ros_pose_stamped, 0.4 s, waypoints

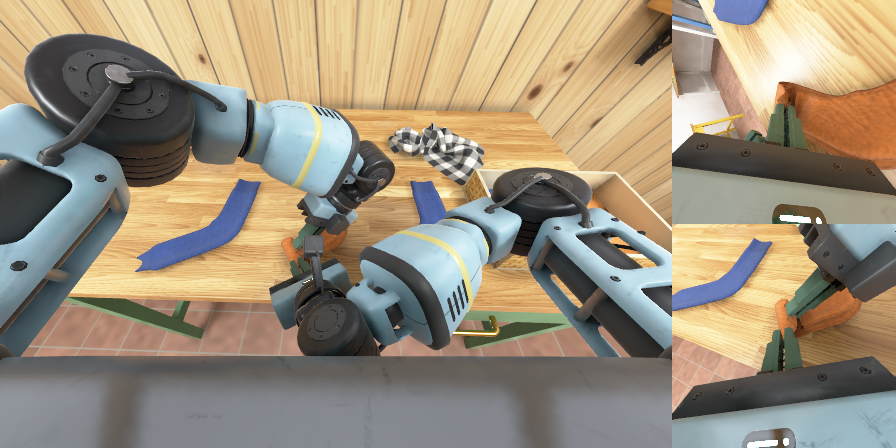R 381 71 855, 70 36 -61, 46 -89 0, 4. L 442 74 835, -33 63 -70, 32 -63 -71, 3. Base. Head 0 55. Camera 204 0 1245, 57 0 -82, 0 -100 0
right_pose: {position: {x: 0.3811, y: 0.0708, z: 0.8546}, orientation: {x: -0.873, y: -0.210, z: -0.427, w: 0.104}}
right_gripper: {position: 0.0040}
left_pose: {position: {x: 0.4424, y: 0.0745, z: 0.8346}, orientation: {x: -0.898, y: -0.216, z: 0.092, w: 0.373}}
left_gripper: {position: 0.0033}
base: {forward: 0.0000, left: 0.0000, turn_left: 0.000}
head: {pan: 0.001, tilt: 0.960}

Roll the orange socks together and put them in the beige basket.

right_pose: {position: {x: 0.4066, y: 0.0788, z: 0.8508}, orientation: {x: -0.874, y: -0.210, z: -0.426, w: 0.103}}
right_gripper: {position: 0.0000}
left_pose: {position: {x: 0.4453, y: 0.0693, z: 0.8352}, orientation: {x: -0.898, y: -0.217, z: 0.089, w: 0.371}}
left_gripper: {position: 0.0052}
